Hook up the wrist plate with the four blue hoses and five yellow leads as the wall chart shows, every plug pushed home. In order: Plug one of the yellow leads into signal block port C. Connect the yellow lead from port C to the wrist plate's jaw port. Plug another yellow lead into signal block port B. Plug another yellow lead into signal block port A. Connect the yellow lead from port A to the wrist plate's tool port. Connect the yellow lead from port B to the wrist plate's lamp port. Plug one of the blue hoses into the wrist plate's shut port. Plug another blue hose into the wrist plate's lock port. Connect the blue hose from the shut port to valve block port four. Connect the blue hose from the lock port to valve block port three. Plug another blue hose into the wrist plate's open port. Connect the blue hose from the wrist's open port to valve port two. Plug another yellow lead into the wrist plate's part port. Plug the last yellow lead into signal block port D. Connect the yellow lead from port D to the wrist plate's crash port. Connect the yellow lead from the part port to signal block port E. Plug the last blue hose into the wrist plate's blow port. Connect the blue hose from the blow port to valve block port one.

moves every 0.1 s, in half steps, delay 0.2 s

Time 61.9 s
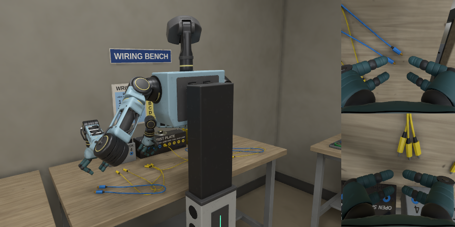C511 R459629586487598515425501433014t519485609i519515609m481515609r481484609e542574588 L409616502505600493417500444034t519525610i519475610m481475610r481525609e446565441

hold
R504508501
hold
hold
hold
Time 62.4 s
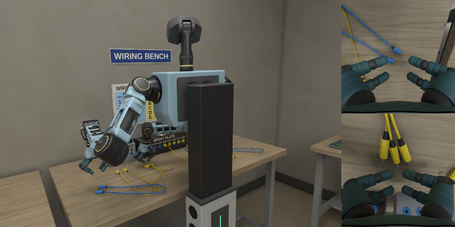C511 R455636583485598516426500433014t519485609i519515609m481515609r481484609e539575584 L410615502505600493417500444034t519525610i519475610m481475610r481525609e446565441

hold
R504498501
R506498501
hold
hold
hold
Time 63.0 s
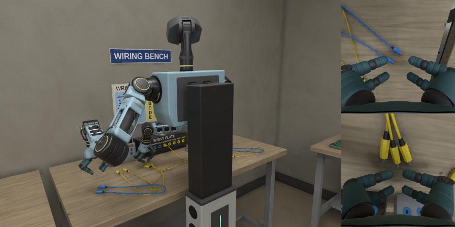C511 R456637583485598516426500433014t519485609i519515609m481515609r481484609e539575584 L409616502505600493417500444034t519525610i519475610m481475610r481525609e446565441

hold
R495508503500486500500
R491516506500474500500
R489526506500470500500
R493530503500476500500
R505526495500484500500
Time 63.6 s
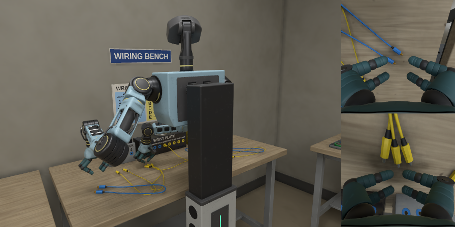C511 R455637583485598516428500431014t519485609i519515609m481515609r481484609e539575585 L409616502505600493417500444034t519525610i519475610m481475610r481525609e446565441

R515516487
R517508487
hold
Ri500500501
R504502499t500500501
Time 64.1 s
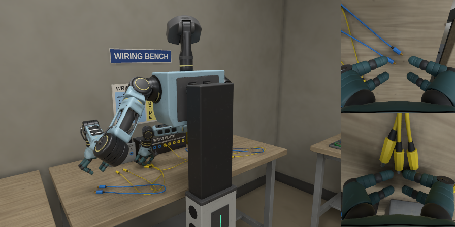C511 R455642583483598514438500422014t519485609i519515608m481515609r481484609e539575585 L409616502505600493417500444034t519525610i519475610m481475610r481525609e446565441

hold
hold
Rt500499501i500501501
Rt500504501i500496501m500495500r500505500
hold
Rt500505500i500495500m500495499r500505500
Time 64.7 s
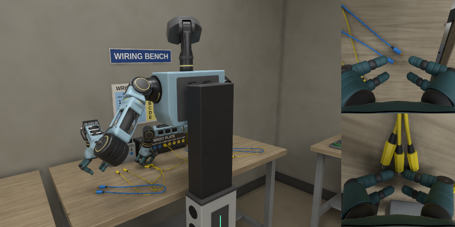C511 R456642582483598513438500421013t519485609i519515609m481515609r481485609e540575585 L409616502505600493417500444034t519525610i519475610m481475610r481525609e446565441

Rt500505500i500495500m500495500r500505500
Rt500505500i500495500m500495500r500505500
Rt500499501i500500501m500495500r500505500
Rt500500501m500498500r500503500
Rt500502498i500496497m500497497r500503497
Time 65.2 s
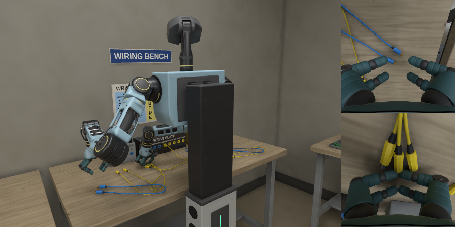C511 R456642582483598513438500421001t519492609i519509609m481507609r481492609e540575585 L409616502505600493417500444034t519525610i519475610m481475610r481525609e446565441

Ri500496498
Rt500503499m500497497r500503497
hold
hold
hold
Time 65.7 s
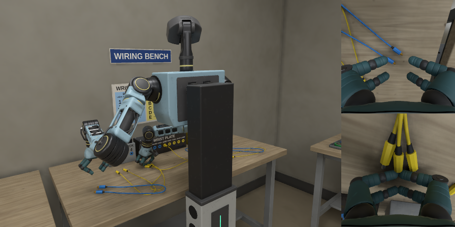C511 R456642582483598514438500421000t519493608i519508608m481506608r481493608e540575585 L409616502505600493417500444034t519525610i519475610m481475610r481525609e446565441

hold
hold
R502480509500502500500
R507462518500506500500
R522460533500522500500
R541472542500536500500t500502499i500497498m500496498r500504498
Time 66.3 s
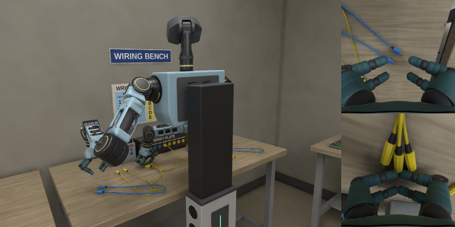C511 R456642583483598513438500422000t519493609i519509608m481506608r481493608e540575585 L409616502505600493417500444034t519525610i519475610m481475610r481525609e446565441

R558488548500550500500i500496498m500495498
R564496549500556500500t500503498i500495497m500495497r500505497
R566498547500558500500t500503498i500495497m500494496r500506496
R568500548502558500500t500504498i500495497
R568502549502558500500t500504497i500494496m500493495r500507495
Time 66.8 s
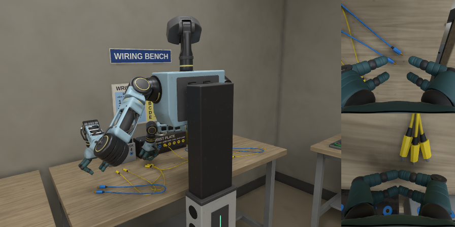C511 R463637591487598517421500438000t519494608i519506608m481505609r481493608e546576588 L409616502505600493417500444034t519525610i519475610m481475610r481525609e446565441

R566508549502556500500t500501499i500498499m500497498r500503498
R554524539500546498500t500499500i500499500m500499499r500501499
R538538527500532498500i500500499
R522536514i500500499r500501499
hold
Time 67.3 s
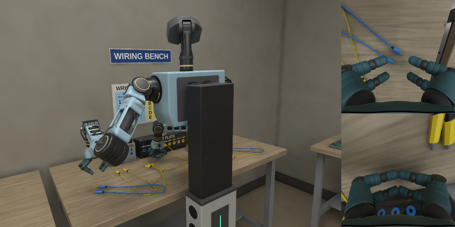C511 R476638600494598521404500473000t519494608i519506608m481506609r481493608e556578588 L409616502505600493417500444034t519525610i519475610m481475610r481525609e446565441

hold
Rt500501500i500499500
Rt500504497i500494496m500494495r500506495
Rt500507495i500490492m500490491r500510491
R500488498t500505496i500492494m500492493r500508493
R495464495500494502500t500498499i500500498m500500497r500501497
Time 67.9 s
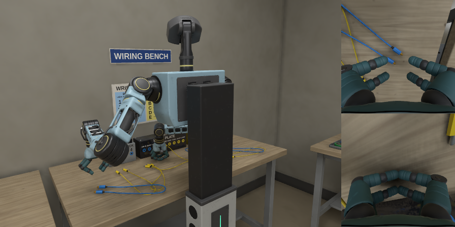C511 R478642602496598521402501480000t519494608i519506607m481505608r481493608e556578587 L409616502505600493417500444034t519525610i519475610m481475610r481525609e446565441

R481454484500482502500t500491501i500508501m500509501r500492501
R457460468500464500500t500489502i500511502m500512502r500489502
R438478452500448500500m500510502r500491502
R427490444500440500500
R422498440500434500500
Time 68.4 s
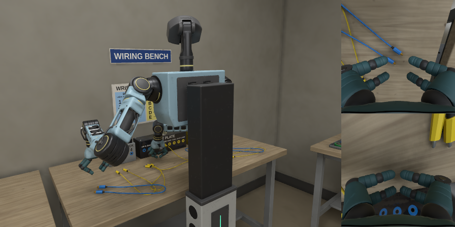C511 R474636599493598521405500469011t519486608i519513608m481513608r481487608e555578588 L410615502505600493417500444034t519525610i519475610m481475610r481525609e446565441

R420500440500434502500
R427500445500438502500
R436500453500446502500
R454500465500460502500
R473500479500476502500
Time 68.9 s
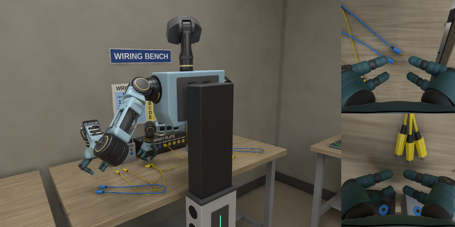C511 R458636588486598516427500431017t519483609i519517609m481517609r481484609e543575587 L409616502505600493417500444034t519525610i519475610m481475610r481525609e446565441

R490498490
hold
hold
R502498498500500500500
hold
hold
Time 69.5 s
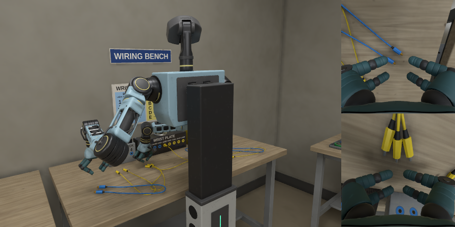C511 R453636584483598514438500422017t519483609i519517609m481517609r481484609e538574586 L409616502505600493417500444034t519525610i519475610m481475610r481525609e446565441

R502500500
hold
R504506501500502500500
R507516503500510500500
R509528504500512500500
R509534504500510502500
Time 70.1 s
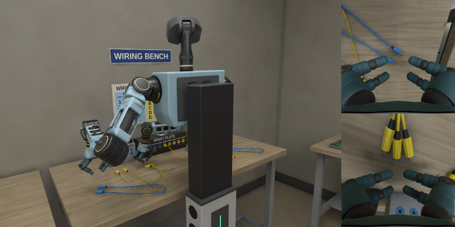C511 R453637584483598514437500422017t519483609i519517609m481517609r481484609e538574586 L409616502505600493417500444034t519525610i519475610m481475610r481525609e446565441

R511530498
R514520492
R517508487
R522504482
R524504480i500500501
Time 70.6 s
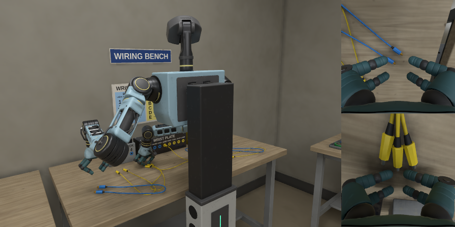C511 R455642584483598514433500426016t519484608i519516608m481517609r481484609e539575584 L409616502505600493417500444034t519525610i519475610m481475610r481525609e446565441

R524504480
R521504484t500499501
hold
Rt500499502i500501502
Ri500502502
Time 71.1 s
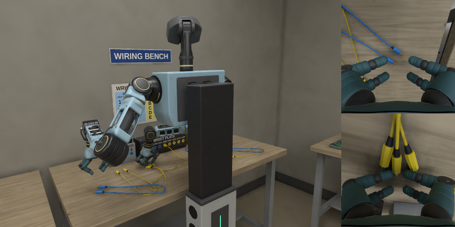C511 R458642581483598514433500426015t519484608i519516608m481517609r481484609e542577584 L409616502505600493417500444034t519525610i519475610m481475610r481525609e446565441

Rt500498502
hold
Rt500504501i500496501m500495500r500505500
R506506501502502500500
R506510503t500504500i500495500m500495500
Rt500505500i500495500m500495500r500505500
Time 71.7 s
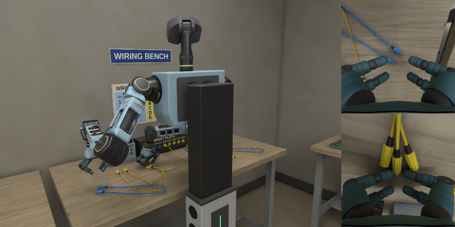C511 R459642581484598514433500426012t519486609i519514609m481515609r481485609e543577584 L409616502505600493417500444034t519525610i519475610m481475610r481525609e446565441

Rt500499501i500501501m500495500r500505501
Rm500495500
Rm500495500r500505500
Rt500500501i500500501m500498499r500502498
Rt500503499i500495498m500494495r500506495
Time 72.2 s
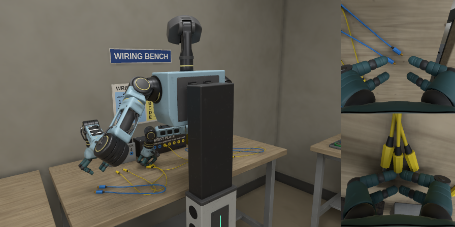C511 R459642581484598515433500426004t518490607i519510607m481508609r481492609e543577584 L409616502505600493417500444034t519525610i519475610m481475610r481525609e446565441

Rt500506497i500490494m500490491r500510491
Rt500507496i500489493m500489490r500511490
Rt500504498i500493496m500492493r500509493
Rt500502500i500497499m500495496r500506496
R504502499500500500500t500500502i500500502m500498499r500503499
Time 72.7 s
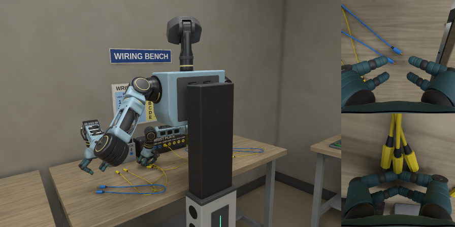C511 R459643581484598515433500426000t518493605i519507605m481505607r481495607e543577584 L409616502505600493417500444034t519525610i519475610m481475610r481525609e446565441

Rt500499502i500501502r500502499
hold
hold
R495504507
R487504514
R480504521
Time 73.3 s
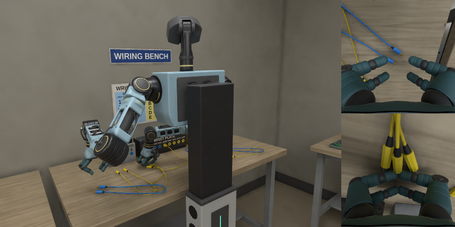C511 R459643581484598514433500426000t518492606i519508606m481506608r481494608e543577584 L409616502505600493417500444034t519525610i519475610m481475610r481525609e446565441

R477504524
R477502526
R479502525
R484502519
hold
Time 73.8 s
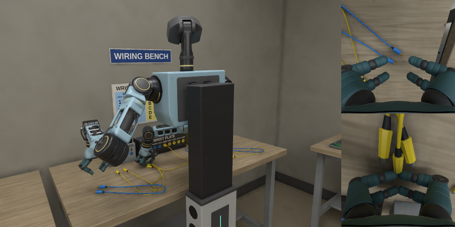C511 R456643584485598514433500426000t518492606i519508606m481506608r481494608e539575584 L409616502505600493417500444034t519525610i519475610m481475610r481525609e446565441

hold
hold
hold
R501500504i500499500m500498499r500502499
R499500506502500502500m500499500r500501500
Rt500499500i500501500m500501500r500499500
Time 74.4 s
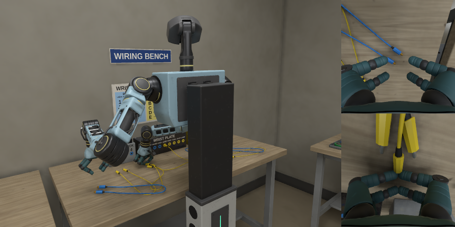C511 R453643586484598515433500426000t518492607i519508607m481506608r481494608e537574584 L410615502505600493417500444034t519525610i519475610m481475610r481525609e446565441

Rt500497500i500503500m500503500r500497500
Rt500494500i500506500m500505499r500495499
R504498499t500490502i500510502m500509500r500490500
R510498492t500489502i500511502
R517500487t500491503i500510503m500506501
